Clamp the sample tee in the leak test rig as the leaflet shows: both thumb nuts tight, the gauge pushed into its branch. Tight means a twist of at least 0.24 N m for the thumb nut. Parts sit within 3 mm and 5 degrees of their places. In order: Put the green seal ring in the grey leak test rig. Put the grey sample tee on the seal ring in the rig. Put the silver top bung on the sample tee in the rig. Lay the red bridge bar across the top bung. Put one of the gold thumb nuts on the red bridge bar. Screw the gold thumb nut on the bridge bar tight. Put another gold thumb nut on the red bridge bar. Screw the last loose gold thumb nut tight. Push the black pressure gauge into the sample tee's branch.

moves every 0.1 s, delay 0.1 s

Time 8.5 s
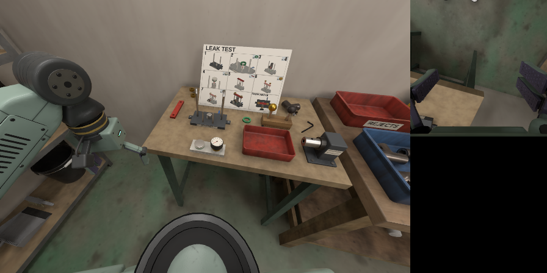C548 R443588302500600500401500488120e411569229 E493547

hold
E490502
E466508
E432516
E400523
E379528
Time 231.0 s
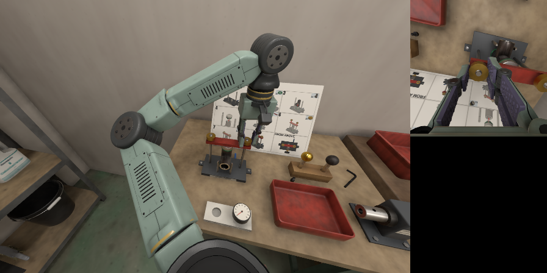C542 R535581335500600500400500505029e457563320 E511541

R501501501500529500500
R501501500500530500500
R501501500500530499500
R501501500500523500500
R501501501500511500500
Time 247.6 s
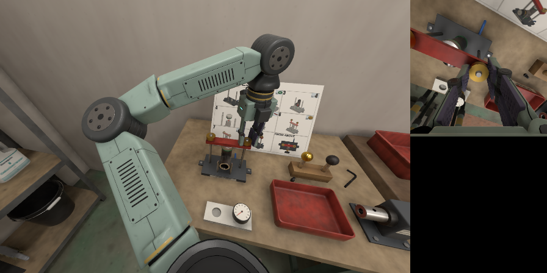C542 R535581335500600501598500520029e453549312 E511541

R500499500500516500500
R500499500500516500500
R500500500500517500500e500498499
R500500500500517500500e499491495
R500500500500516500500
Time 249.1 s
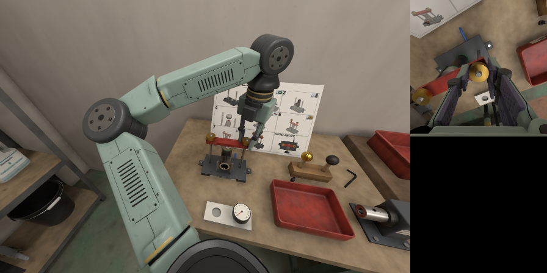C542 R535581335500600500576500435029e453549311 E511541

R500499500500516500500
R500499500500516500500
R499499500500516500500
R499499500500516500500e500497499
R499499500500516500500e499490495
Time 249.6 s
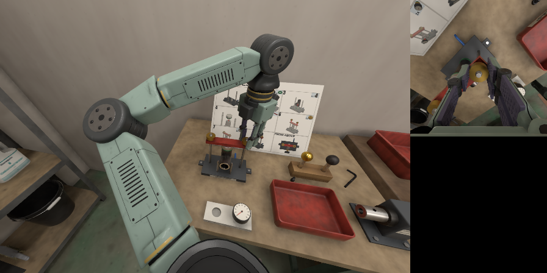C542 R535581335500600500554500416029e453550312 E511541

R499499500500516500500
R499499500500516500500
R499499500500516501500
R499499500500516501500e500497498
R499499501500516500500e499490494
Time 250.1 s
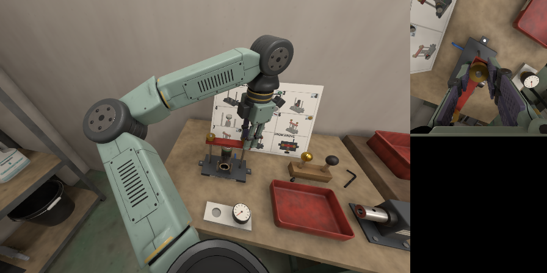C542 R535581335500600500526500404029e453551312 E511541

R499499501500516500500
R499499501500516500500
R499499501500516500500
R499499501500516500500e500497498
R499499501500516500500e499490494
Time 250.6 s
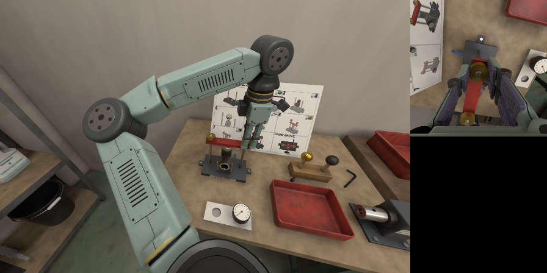C542 R535581335500600500497500400029e453550312 E511541

R499499501500516500500
R499499501500516500500
R499499501500516500500
R499499501500516500500e500498499
R499499501500516500500e499491495
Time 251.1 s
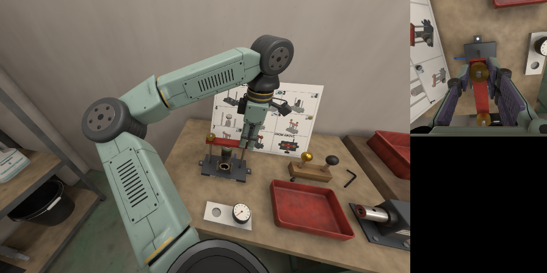C542 R535581335500600500465500406029e453549312 E511541

R499499501500516500500
R500499502500516500500
R500499502500517500500
R500499502500516500500e502502502
R500499502500516500500e500496498
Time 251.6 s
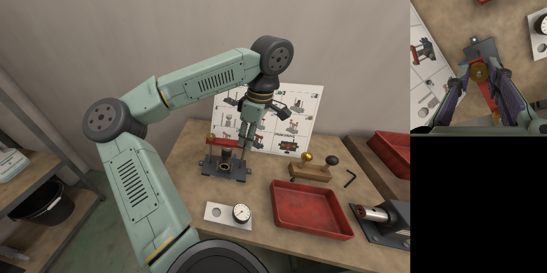C542 R535582335500600500441500420029e453550312 E511541

R500499502501516500500e499492495
R500499502501516500500
R500499502500516500500
R500499502501516500500e501504503
R500499502501516500500e500497499
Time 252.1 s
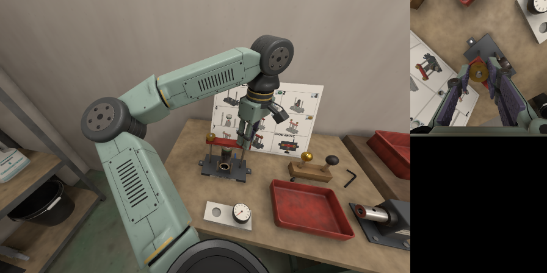C542 R535581335500600500420500440029e453550312 E511541

R500499502501516500500e499492495
R500499502501516500500
R500499502501517500500
R500499502500516500500e502503503
R500499502500516500500e501496499
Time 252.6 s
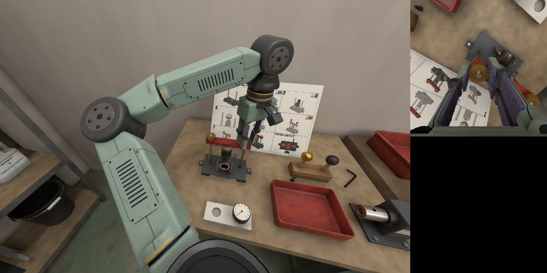C542 R535581335500600500406500467029e453550312 E511541

R500499502501516500500e499491495
R500499502501516500500
R500499502501517500500
R500499502501517500500e502504503
R500499502501516500500e501497499
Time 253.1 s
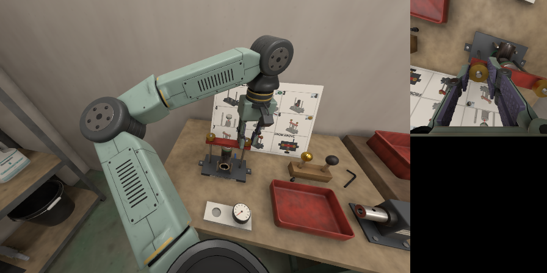C542 R535581335500600500400500496029e453549312 E511541

R500499502501516500500e499492495
R500499502501516500500
R500499502501516500500
R501499502501512500500
R501499502501508500500
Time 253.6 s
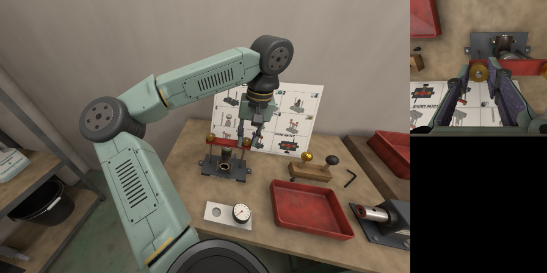C542 R535581335500600500403500525029e453549311 E511541

R501499502501506500500
R501499502500506500500
R501499502500506500500
R501499502501505500500e501498500
R501499502501505500500
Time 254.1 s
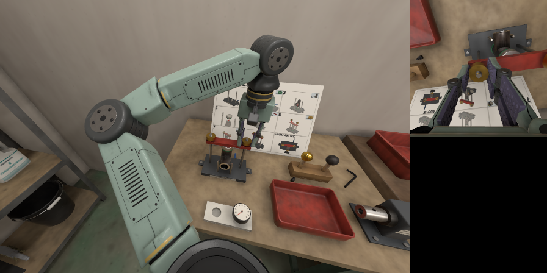C542 R535581335500600500407500537029e453551313 E511541

R501499502501506500500e500495498
R501499502501506500500
R501499502501505500500e500494497
R501499502501505500500e500493496
R501499502501506500500
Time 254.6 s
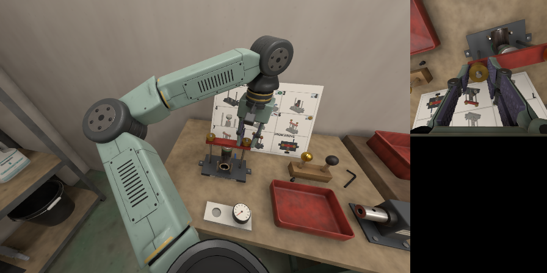C542 R535582335500600500412500547029e453549311 E511541

R501499502501510500500e501500501
R501499502501513500500
R501499502501510500500
hold
hold
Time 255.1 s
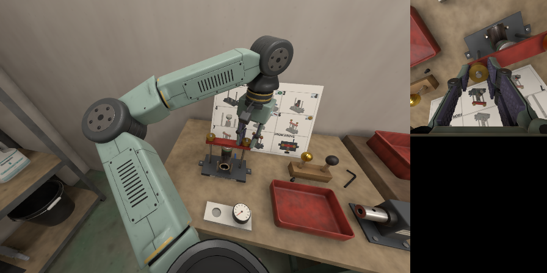C542 R535582335500600500420500560029e453550312 E511541

hold
R502499502501502500500
R502499502501505500500
R501499502501506500500
R501499502501505500500
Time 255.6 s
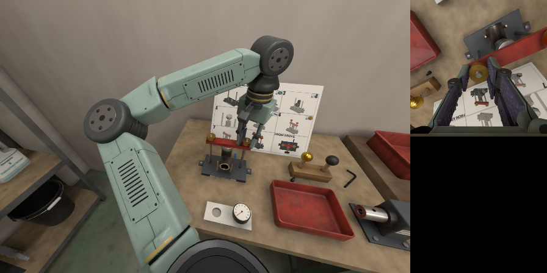C542 R535582335500600500423500564029e453550312 E511541

R501498502501504500500
R502498502500503500500
R502498502500503500500
hold
R501498502501502499500
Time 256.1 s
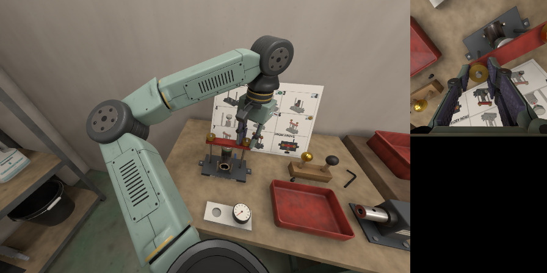C542 R535582335499600500427500568029e453551313 E511541

R501498502501502499500
R501498502501502499500
R502498502501502499500
R502498502501502499500
R502498502501502499500
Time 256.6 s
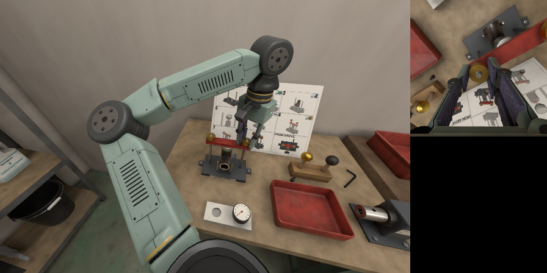C542 R535582335499600500429500570029e453552313 E511541

R501498502501503499500
hold
R502498502501502499500
R502498502501502499500
R502498502501502499500
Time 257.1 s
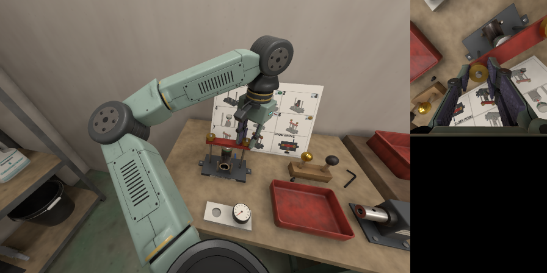C542 R535582335499600500431500572029e453552313 E511541

R501498502501502499500
R501498502501503499500
hold
R502498502501502499500
R502498502501502499500
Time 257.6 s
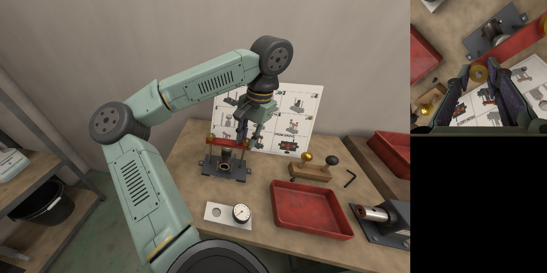C542 R535582335499600500433500575029e453553314 E511541

R501498502501503499500
hold
R501499502501502499500
R502499502501502500500
R502499502501503500500e500497499
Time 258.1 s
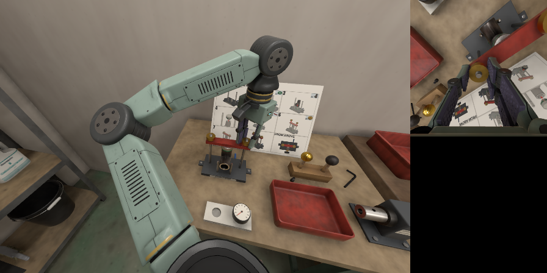C542 R535582335500600500436500577029e454553314 E511541

R500500500500500500500e500500500
hold
hold
hold
hold
R500500500500501500500e499497498
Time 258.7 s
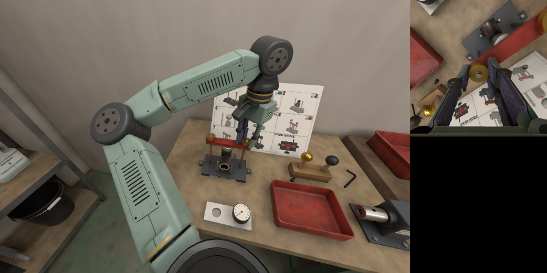C542 R535582335500600500436500577029e454554314 E511541

R500500500500503500500e499493496
R500500500500504500500e498492495
R500500501500505500500e498492495
Re499495497
hold
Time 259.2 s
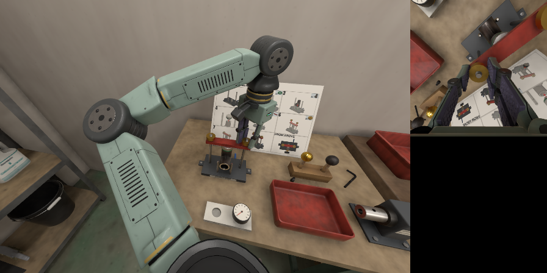C542 R535582335500600500440500580029e453550312 E511541

hold
R500500500500503500500
R500500500500505500500
R500500500500506500500
R500500500500507500500
R500500500500507500500
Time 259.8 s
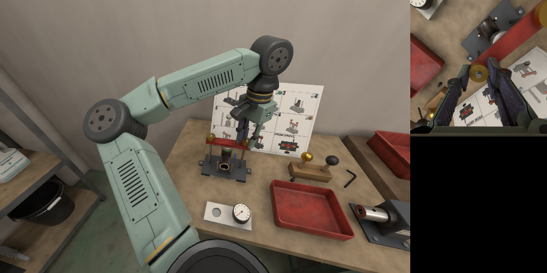C542 R535582335500600500444500583029e453551312 E511541

R500500500500507500500
R500500501500506500500
R500500501500506500500
R500500500500506500500
R500500500500507500500
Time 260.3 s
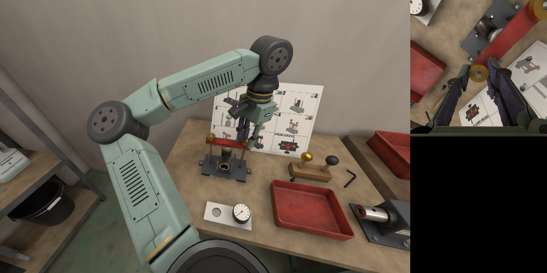C542 R535582335500600500452500588028e453552313 E511541

hold
hold
R500500500500501500514
hold
hold
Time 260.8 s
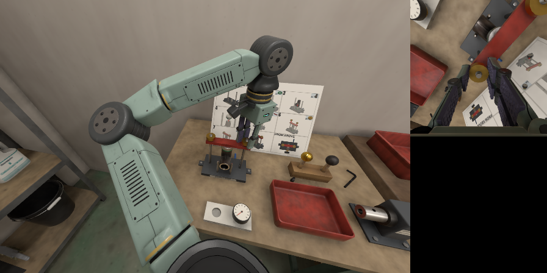C542 R535582335500600500457500590029e453553314 E511541

hold
hold
hold
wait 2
R500499500500497500500
R500497500500493500500
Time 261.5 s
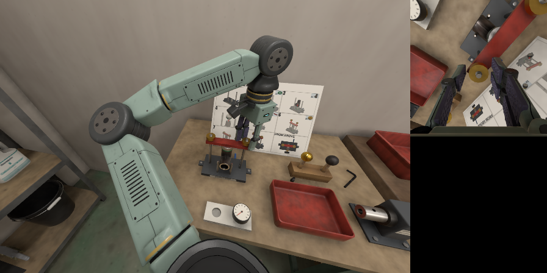C542 R535582335500600500458500591043e453553314 E511541

R500495500500489500500
R500494500500485500500
R500493500500482500500
R500492500500480500500e500484492
R500492500500480500500e500484491
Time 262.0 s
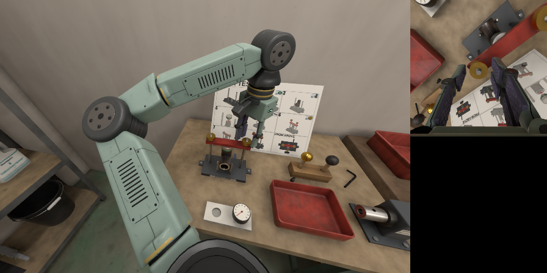C542 R535579335500600500436500577043e453549312 E511541

R500492501500480500500e500485492
R500493501500480500500e499487492
R499493500500481500500e499488492
R498494500500480499500e498488490
R497495501500480499500
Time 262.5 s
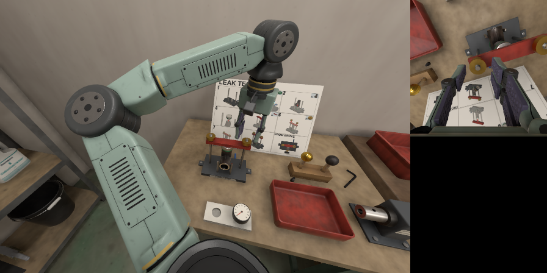C542 R535575335500600500413500548043e453541307 E511541

R496496501500480500500
R496496501500480500500
R496497501500480500500e498501499
R496498501500481500500e498505502
R495499501500480500500e497501498
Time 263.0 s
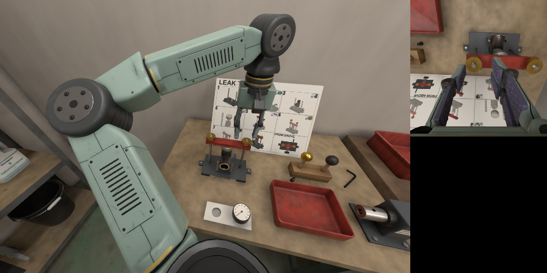C542 R532573336500600500401500510043e452538304 E511541

R494499501500480500500e497495493
R494499501500480500500e497502499
R494500502500480500500e497505501
R494500502500480500500
R493500501500480500500
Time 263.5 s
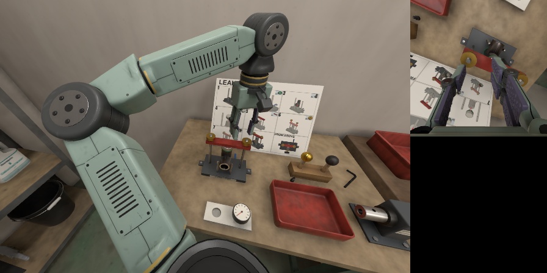C542 R529572336500600500403500476043e450538302 E511541

R494499501500480500500e497496494
R494500501500480500500e497505501
R494500502500481500500e497504500
R493500502500480500500
R493499501500480501500
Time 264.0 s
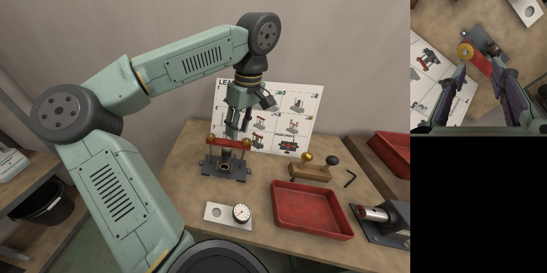C542 R526572337500600500418500443043e448538300 E511541

R494499501500480500500e497499496
R495500502500480500500e497506501
R494501502500480500500e496504499
R494500501500480500500e497496493
R493499501500480500500e496499496
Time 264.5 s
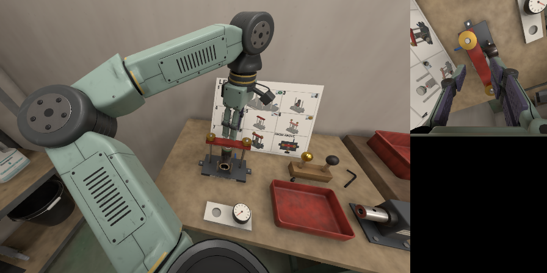C542 R523572338500600500444500417043e446537298 E511541

R493500501500480500500e496505500
R494501502500481500500e497503499
R495501501500481500500e498495493
R495499501500480500500e499493492
R494500501500480500500e497502498
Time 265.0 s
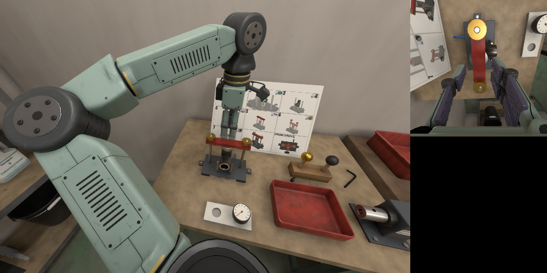C542 R519572339500600500482500402043e444536295 E511541

R494500502500480500500e497506501
R495500502500481500500
R494500501500480500500
R494500501500480500500e497502499
R494500501500480500500e497506502
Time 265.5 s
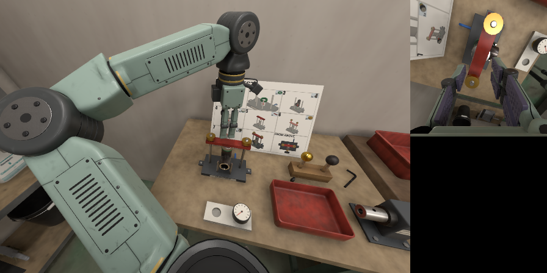C542 R516572339500600500515500401043e443536293 E511541

R495501501500480500500e498501498
R495500501500480501500
R495499501500480500500e499495494
R494500501500480500500e497504500
R494501501500480500500e496505500
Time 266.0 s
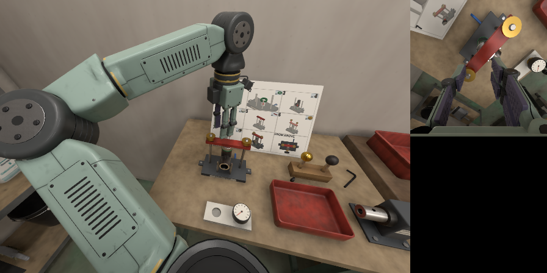C542 R514572340500600500550500413043e442536292 E511541

R495501501500480500500
R495500501500480500500
R495500501500481500500e498499496
R494500502500481500500e497506502
R494500502500480500500e497503499
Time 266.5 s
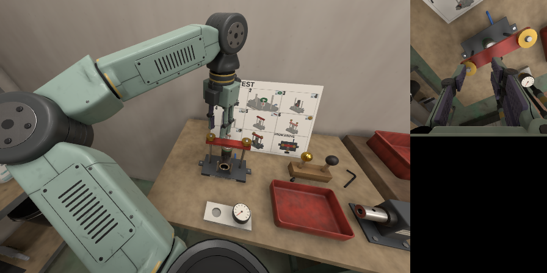C542 R511572340500600500578500437043e440536290 E511541

R494500501500480500500
R494500501500480500500e498500496
R494501501500480500500e497506501
R495501501499480500500e498503500
R495501501499480500500e498500498
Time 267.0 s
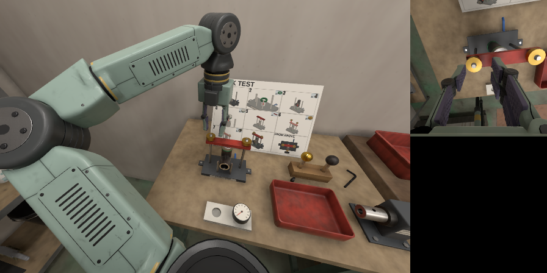C542 R507573341500600499596499473043e439538289 E511541

R496501501500480500500e497505501
R496503501500480500500e497505501
R497504500500480501500e499499496
R498505500500480501500
R499505500500480500500e499500498
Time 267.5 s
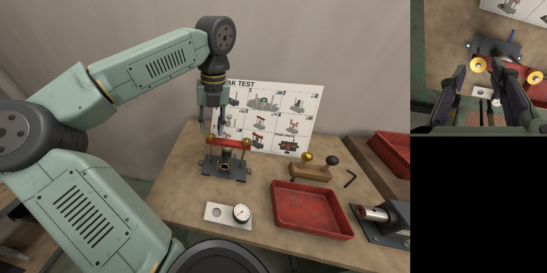C542 R506574341500600499600500506043e438538288 E511541

R500505500500482500500e497507504
R500505500500484500500e498505503
R500504500500487500500
R500503500500491500500
R500501500500496500500
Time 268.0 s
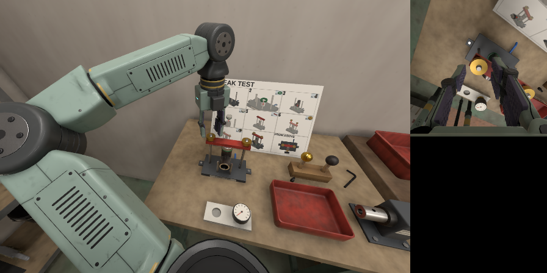C542 R506577341500600499593500536043e437539287 E511541

hold
R500500500
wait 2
R500502500
R500504500
R500505500
R500506500
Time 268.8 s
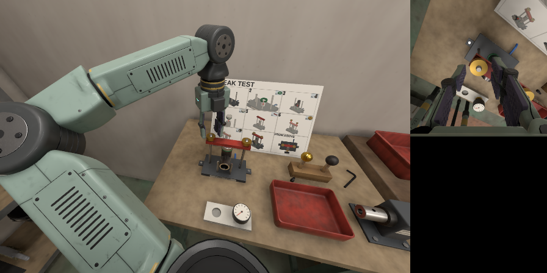C542 R506578341500600499593500537043e437539287 E511541

R500507500501500500500
R500508500
R500506500
R500504500
R500502500
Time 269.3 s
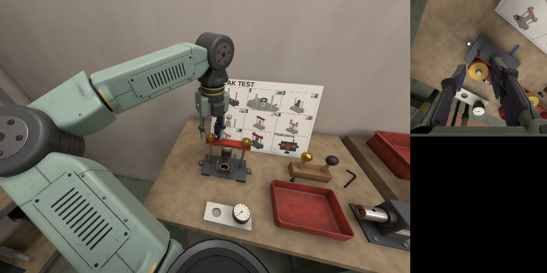C542 R506581341500600500593500537043e436540287 E511541

hold
hold
R500500500500499500460
R500500500500499500460
R500500500500500500460
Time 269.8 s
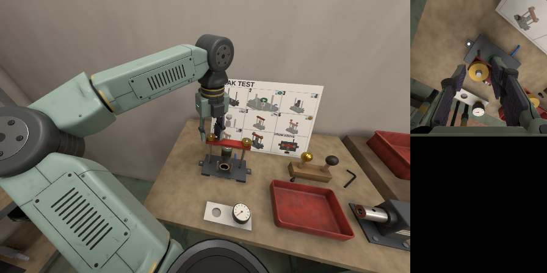C542 R506582341500600500593500538042e436541287 E511541

R500500500500500500461
hold
hold
hold
hold
